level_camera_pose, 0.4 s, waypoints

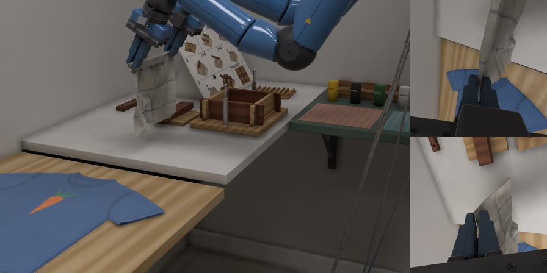R -96 257 1532, -45 87 21, 75 50 -44, 8. L -176 257 1365, -45 87 22, 78 50 -38, 8. Base. Camera 506, 0 32 95, 100 1 0
R476564633455587521575550456008 L456564591455587522578550462008 B500500500

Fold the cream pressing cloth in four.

L456564591455587522578550462007
